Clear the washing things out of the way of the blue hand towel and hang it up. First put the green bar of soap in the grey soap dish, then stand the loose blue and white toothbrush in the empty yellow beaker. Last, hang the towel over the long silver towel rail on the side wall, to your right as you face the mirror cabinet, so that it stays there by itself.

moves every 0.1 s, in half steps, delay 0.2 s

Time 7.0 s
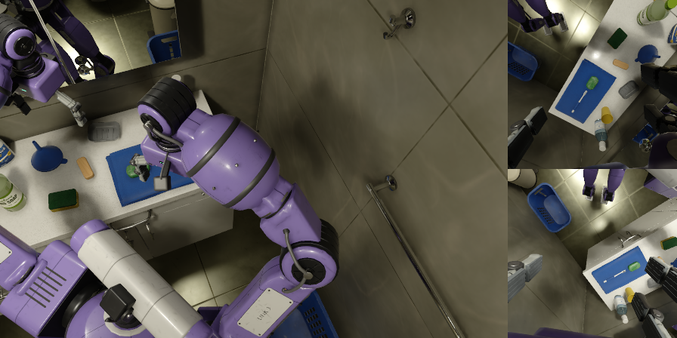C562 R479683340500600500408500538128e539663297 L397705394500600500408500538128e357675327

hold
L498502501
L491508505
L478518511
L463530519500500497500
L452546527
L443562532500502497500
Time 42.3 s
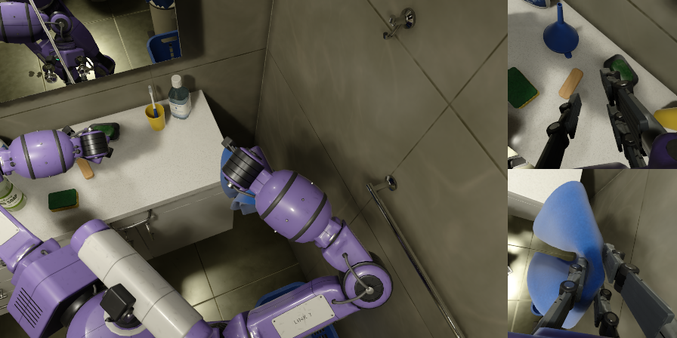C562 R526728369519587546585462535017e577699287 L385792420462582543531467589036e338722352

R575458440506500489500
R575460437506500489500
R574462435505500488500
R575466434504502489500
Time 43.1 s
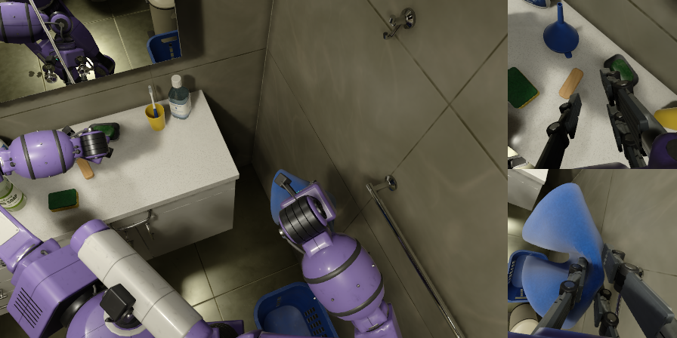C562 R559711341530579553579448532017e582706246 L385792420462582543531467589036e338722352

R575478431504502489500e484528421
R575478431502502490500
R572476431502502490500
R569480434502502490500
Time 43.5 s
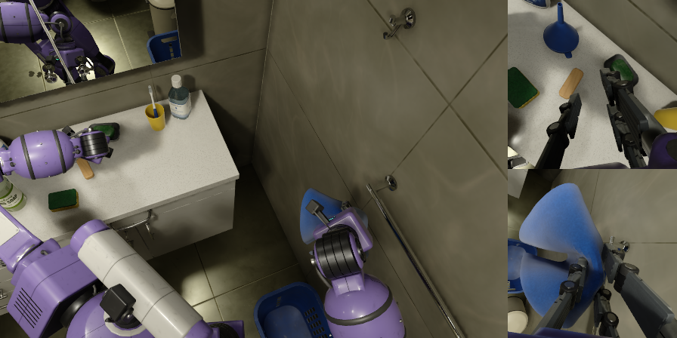C562 R576706326535576555576442531016e578713228 L385792420462582543531467589036e338722352

R565480440505500490500
R548484455503500492500
R530490471
R514494488502502496500
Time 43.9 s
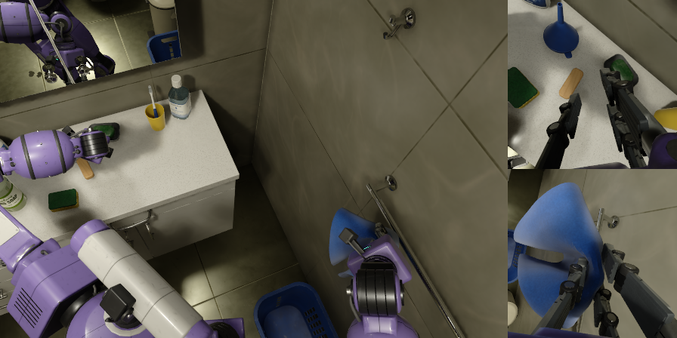C562 R591702312539573557573438530016e574717217 L385792420462582543531467589036e338722352

hold
hold
R498500501500500497500
hold
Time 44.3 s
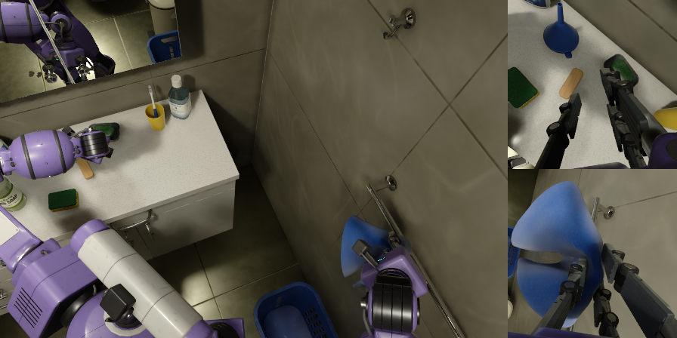C562 R593701309540572557572437529016e573718216 L385792420462582543531467589036e338722352

hold
R500498500
hold
hold
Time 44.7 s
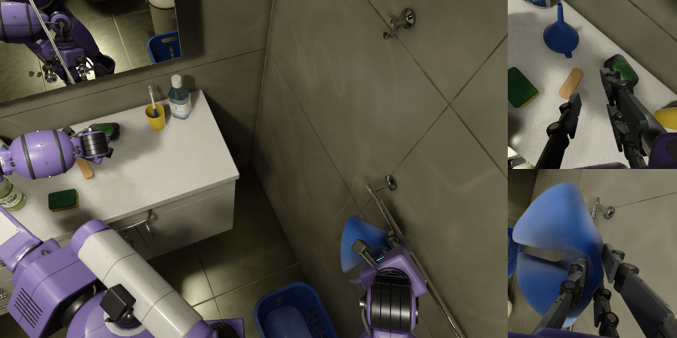C562 R593701309540572557572437529016e573718216 L385792420462582543531467589036e338722352

hold
hold
hold
hold
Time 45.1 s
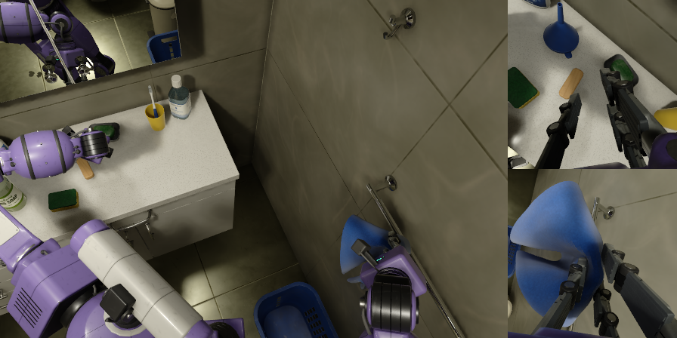C562 R593701309540572557572437529016e573718216 L385792420462582543531467589036e338722352

hold
hold
hold
hold
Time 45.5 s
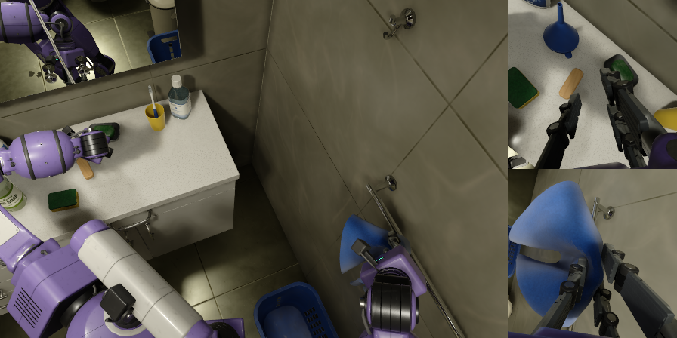C562 R593701309540572557572437529016e573718216 L385792420462582543531467589036e338722352

hold
hold
hold
hold
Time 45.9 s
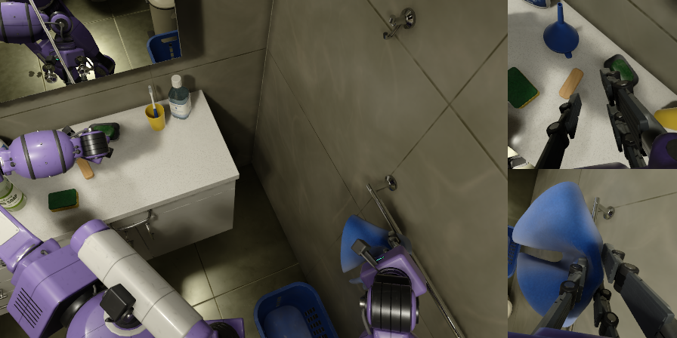C562 R593701309540572557572437529016e573718216 L385792420462582543531467589036e338722352

hold
hold
hold
hold
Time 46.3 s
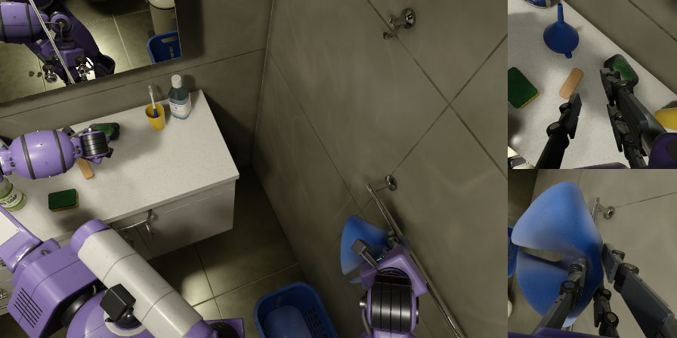C562 R593701309540572557572437529016e573718216 L385792420462582543531467589036e338722352

hold
hold
hold
hold
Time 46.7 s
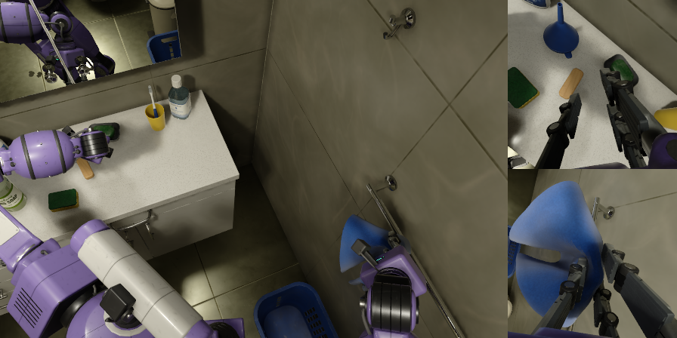C562 R593701309540572557572437529016e573718216 L385792420462582543531467589036e338722352

hold
hold
hold
hold
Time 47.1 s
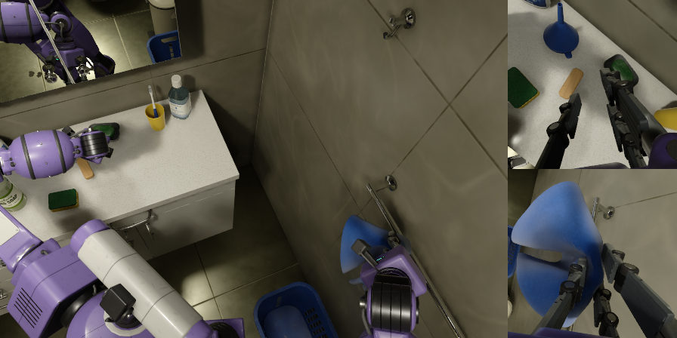C562 R593701309540572557572437529016e573718216 L385792420462582543531467589036e338722352

hold
hold
hold
hold
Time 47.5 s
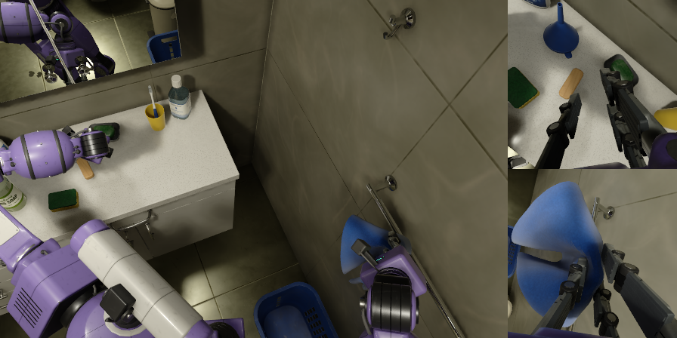C562 R593701309540572557572437529016e573718216 L385792420462582543531467589036e338722352

hold
hold
R518492508502500496500e506502510
R537486518
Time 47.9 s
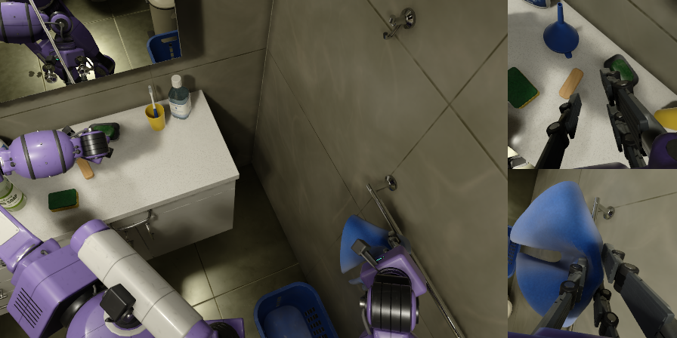C562 R593701309540572557572437529016e573718216 L385792420462582543531467589036e338722352

R554482527
R566480532500500494500
R572484533
R573492532
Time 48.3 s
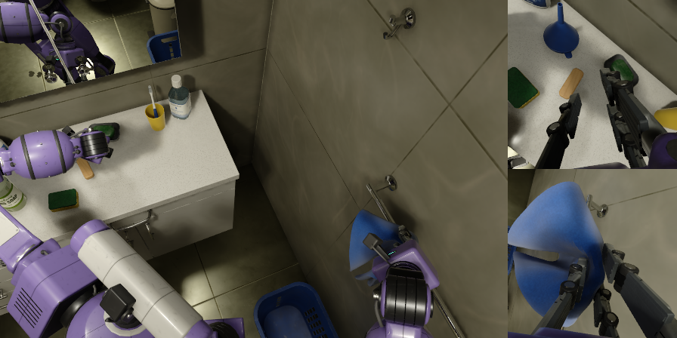C562 R602698314540571557571436529016e576715222 L385792420462582543531467589036e338722352

R566510527
R553528520502502499500
R528548510501502502500
R507564502500500503500
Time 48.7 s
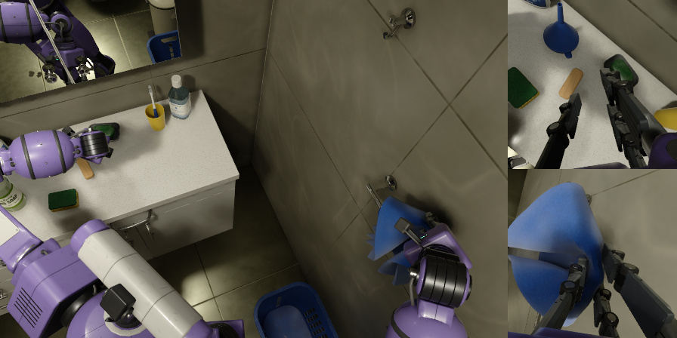C562 R617699320541571557571436530016e578713226 L385792420462582543531467589036e338722352

R497570497498500504500e489516470
R496570495497500505500
R496568498498500504500
R496564498498500504500
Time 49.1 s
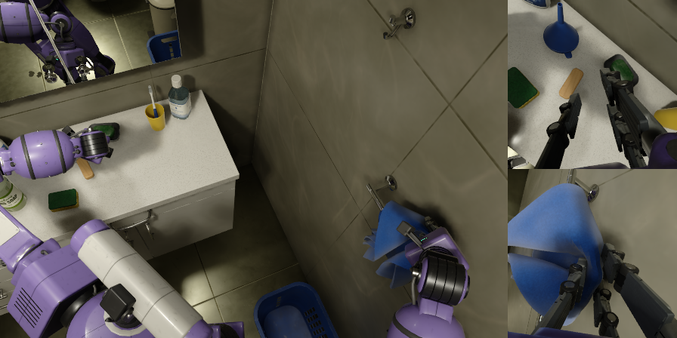C562 R619713321538573556573439530016e575716220 L385792420462582543531467589036e338722352

R499550498
R499538498
R500532500
R502528499498500501500
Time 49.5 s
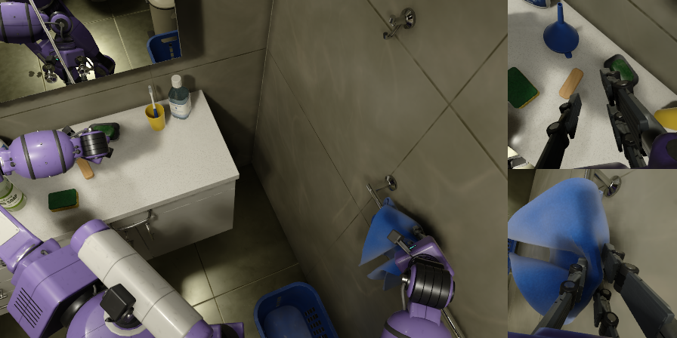C562 R619725321537575555575441531016e573718215 L385792420462582543531467589036e338722352

R502516499
hold
R501504502
hold
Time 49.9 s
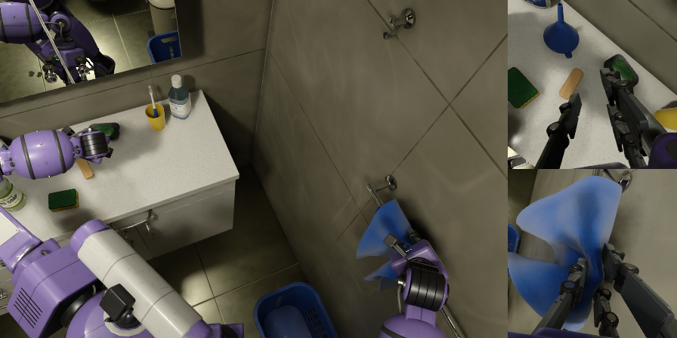C562 R619729320536575555575442531016e572718214 L385792420462582543531467589036e338722352

hold
hold
hold
hold
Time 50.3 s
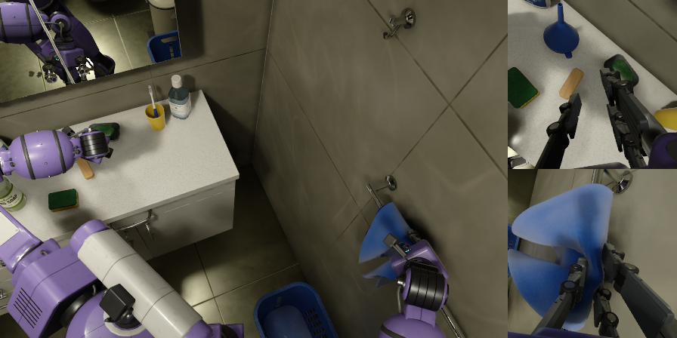C562 R619729321536575555575442531016e572718214 L385792420462582543531467589036e338722352

hold
hold
hold
hold
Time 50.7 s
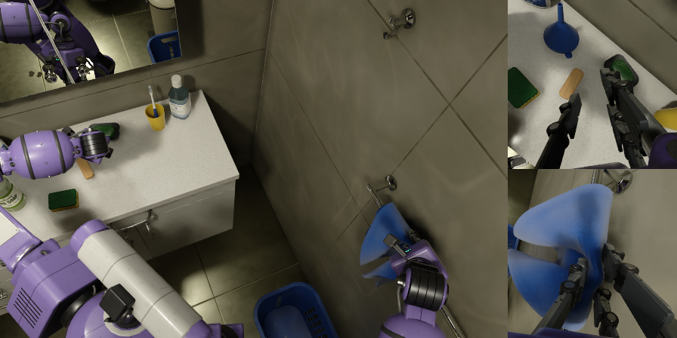C562 R619729321536575555575442531016e572718214 L385792420462582543531467589036e338722352

hold
hold
hold
hold
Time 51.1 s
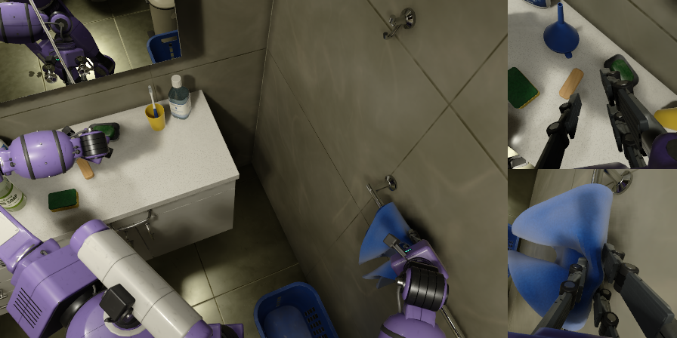C562 R619729321536575555575442531016e572718214 L385792420462582543531467589036e338722352

hold
hold
hold
hold
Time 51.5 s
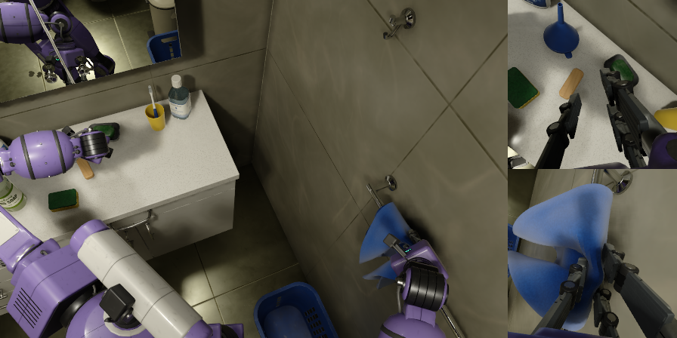C562 R619729321536575555575442531016e572718214 L385792420462582543531467589036e338722352

hold
hold
hold
hold
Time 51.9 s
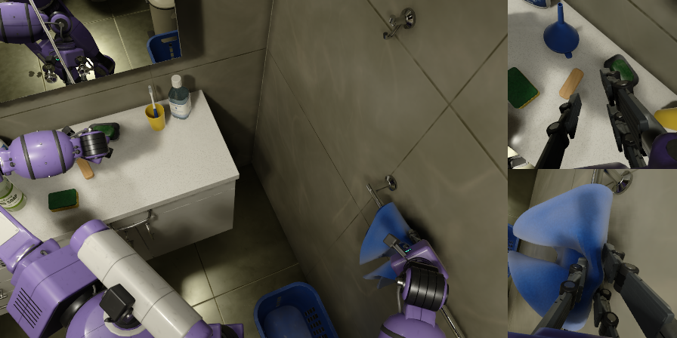C562 R619729321536575555575442531016e572718214 L385792420462582543531467589036e338722352

hold
hold
hold
R501500502
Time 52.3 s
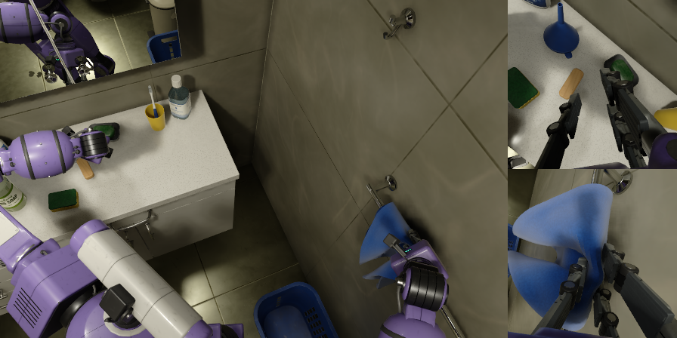C562 R619729321536575555575442531016e572718214 L385792420462582543531467589036e338722352

hold
hold
R503502500502500499500
R500500500
hold
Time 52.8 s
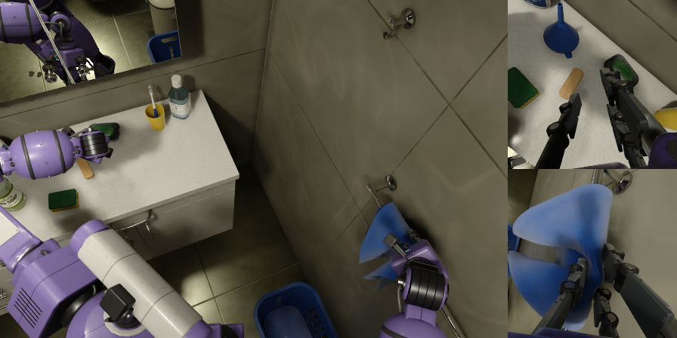C562 R618729321536575555575442531016e572718214 L385792420462582543531467589036e338722352

hold
hold
hold
R501502502498500501540
